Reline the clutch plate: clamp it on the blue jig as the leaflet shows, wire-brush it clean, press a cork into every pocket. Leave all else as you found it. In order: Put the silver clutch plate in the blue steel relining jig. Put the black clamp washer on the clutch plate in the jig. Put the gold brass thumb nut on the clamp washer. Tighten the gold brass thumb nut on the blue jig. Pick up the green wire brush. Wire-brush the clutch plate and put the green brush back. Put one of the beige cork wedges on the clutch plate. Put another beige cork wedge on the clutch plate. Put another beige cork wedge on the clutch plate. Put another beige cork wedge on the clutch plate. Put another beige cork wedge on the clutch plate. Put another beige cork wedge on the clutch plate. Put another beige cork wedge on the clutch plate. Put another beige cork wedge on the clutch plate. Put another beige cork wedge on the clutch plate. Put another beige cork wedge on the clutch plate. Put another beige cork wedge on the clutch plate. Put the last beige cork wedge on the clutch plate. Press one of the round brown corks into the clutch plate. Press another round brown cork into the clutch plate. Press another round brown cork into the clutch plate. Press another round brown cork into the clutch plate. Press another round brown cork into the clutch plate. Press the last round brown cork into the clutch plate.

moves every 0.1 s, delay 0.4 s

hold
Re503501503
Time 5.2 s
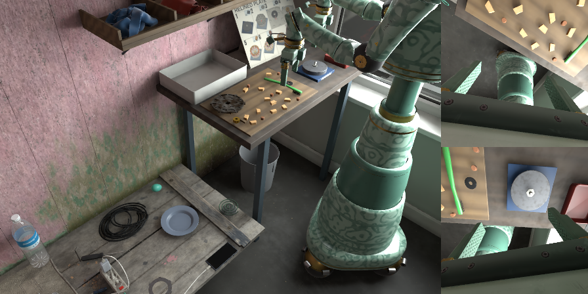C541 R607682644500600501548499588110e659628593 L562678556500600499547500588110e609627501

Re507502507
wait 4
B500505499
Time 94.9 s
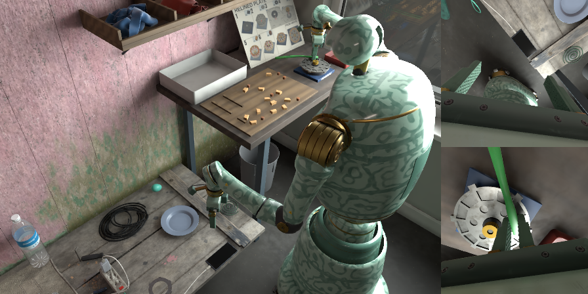C541 R610715666500600500507500600013e651667607 L493778472500600499515501599110e552733433

R497501471499482500500
R504501470499482500500
R511501472499482500500
R517501476499482500500
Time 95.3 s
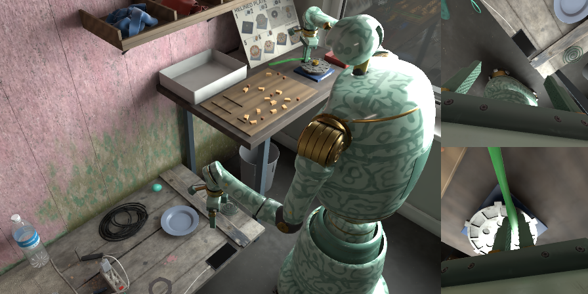C541 R600715660500600501480499598013e649668607 L492778472500600499515501599110e552733433

R522502481499482500500
R526502487499482500500
R528502495499482500500
R529502503499483500500
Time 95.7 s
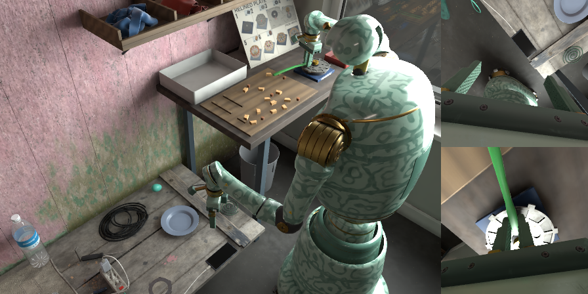C541 R602715648500600501454499589013e660667605 L492778472500600499515501599110e552733433

R525502511500483500500
R521502517500482500500
R517502521500482500500
R513502523500482500500
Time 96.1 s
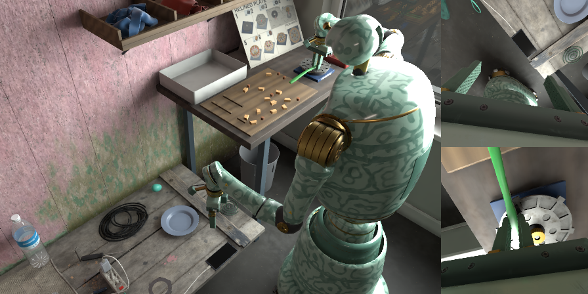C541 R612714642500600501431499573013e671661601 L492778472500600499515501599110e552733433

R507502524501482500500
R502502523501483500500
R500502514500490500500
hold
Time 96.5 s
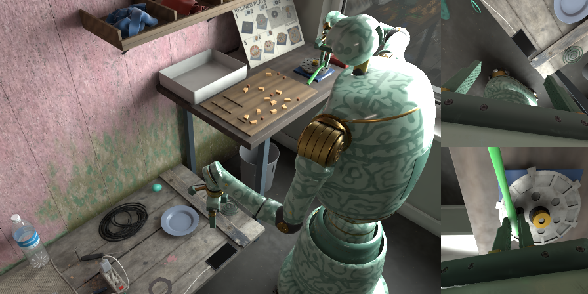C541 R621714649500600500414500552013e674660600 L492778472500600499515501599110e552733433

hold
hold
R499491499
R497480496500501500500
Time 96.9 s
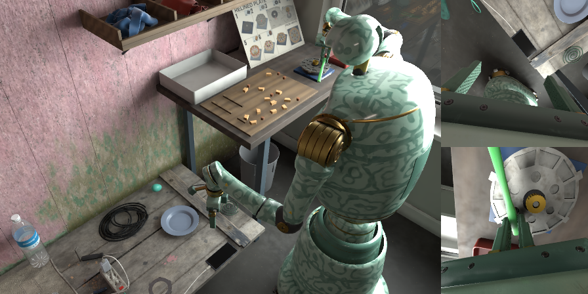C541 R623714658500600500405500531013e669663602 L492778472500600499515501599110e552733433

R491474486500509500500
R484475476500519500500
R480485471499526500500
R478495470499529500500
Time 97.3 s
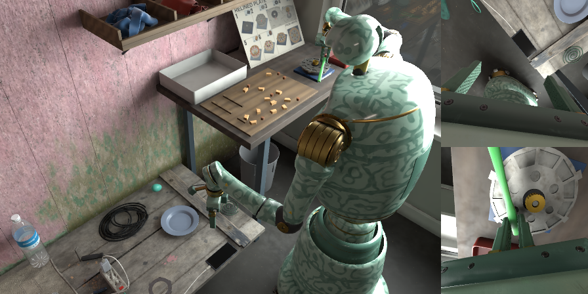C541 R623713658500600500405500531013e669663602 L493778472500600499515501599110e552733433

R478499471499530500500
R480499472499531500500
R481500473499531500500
R481500474499531500500
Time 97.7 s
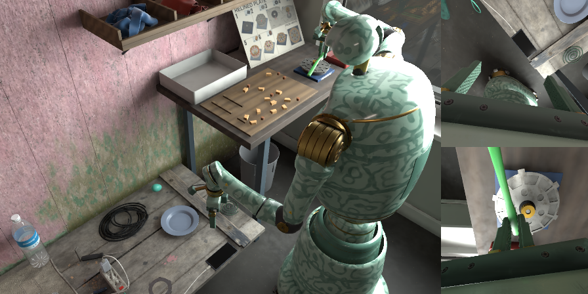C541 R617704649500600501416499554013e671660601 L492778472500600499515501599110e552733433

R482500474499531500500
R483500475499531500500
R483499475499530500500
R482499475499530500500
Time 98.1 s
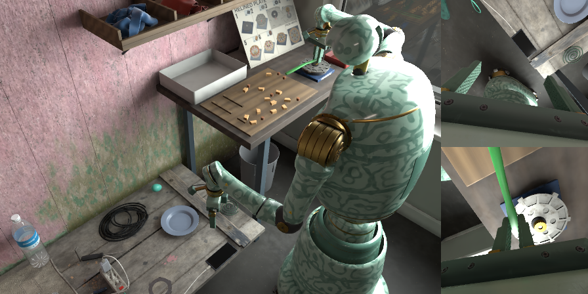C541 R608704637500600501450499587013e670660602 L492778472500600499515501599110e552733433

R481499474500531500500
R481500473500531500500
R481500472500531500500e486497505
R479502471499530501500e484499505
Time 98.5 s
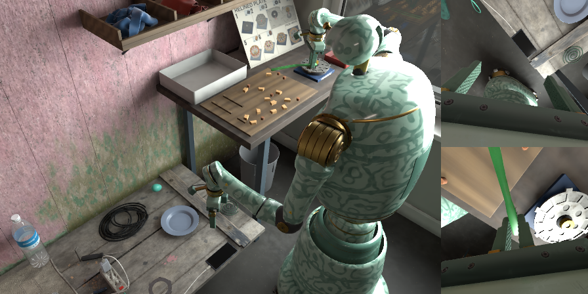C541 R600704625500600500495500600013e667661603 L493778472500600499515501599110e552733433

R479512471499527501500
R481523473500523500500
R488530482500514500500
R495532492
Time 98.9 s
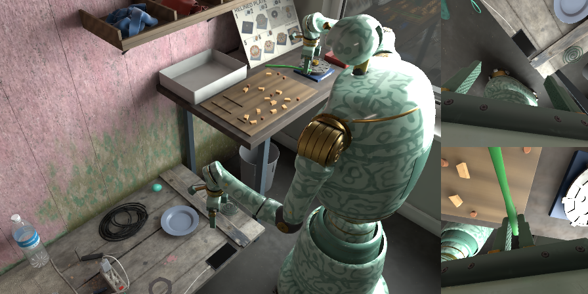C541 R591704613500600501542499591013e662661605 L492778472500600499515501599110e552733433

R499526498
R501518500
R501510500
R501504500
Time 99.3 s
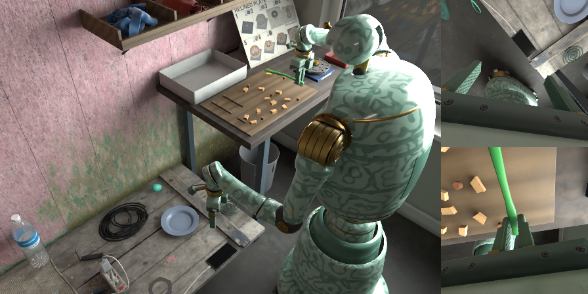C541 R583713603501600501569499572013e655665606 L492778472500600499515501599110e552733433

R500501500
hold
hold
hold
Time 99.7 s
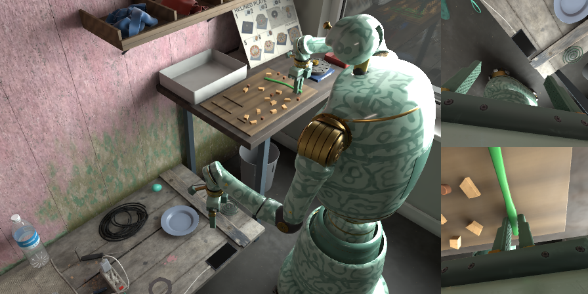C541 R583722602500600500569500572013e655668606 L492778472500600499515501599110e552733433

R501500500500500500519
hold
hold
hold
R500494499
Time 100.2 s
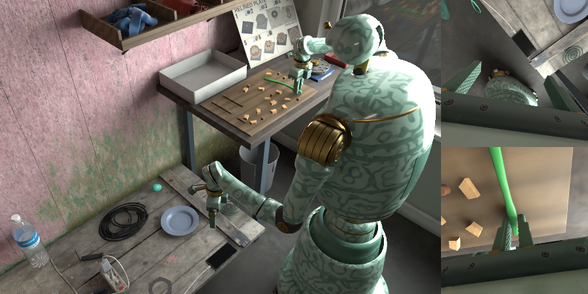C541 R583722602500600501569500572013e655669606 L492778472500600499515501599110e552733433

R500485499
R497476500500497500496
R492469501500493500500
R480473502500489500500
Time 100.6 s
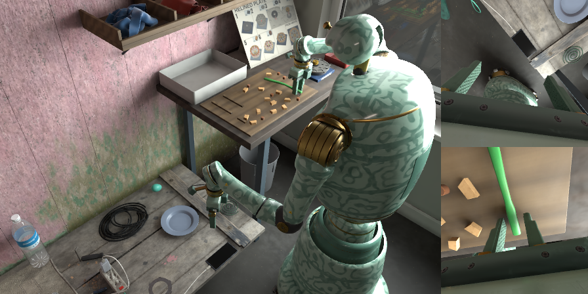C541 R583722602500600500569500572032e655669606 L492778472500600499515501599110e552733433

R465487502500487500500
R460502503500487499500
R466512502500489499500
R477517501500493500500
